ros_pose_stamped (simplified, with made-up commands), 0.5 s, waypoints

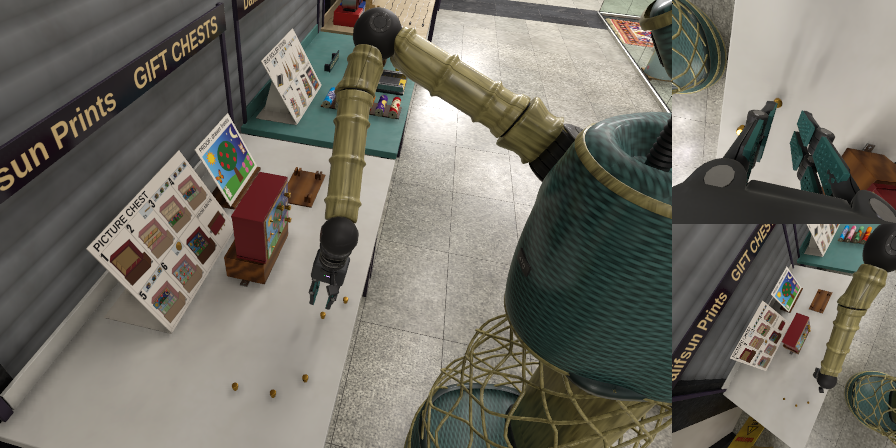R 611 -101 79, 13 -7 -99, 97 -21 14, 30. Base. Camera 621 647 987, -3 -75 -66, -100 0 5
pose: {position: {x: 0.6114, y: -0.1014, z: 0.0788}, orientation: {x: 0.777, y: 0.626, z: 0.026, w: 0.068}}
gripper: {position: 0.0302}
base: {forward: 0.0000, left: 0.0000, turn_left: 0.000}

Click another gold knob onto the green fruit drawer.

pose: {position: {x: 0.6070, y: -0.0908, z: 0.0508}, orientation: {x: 0.782, y: 0.623, z: -0.001, w: 0.001}}
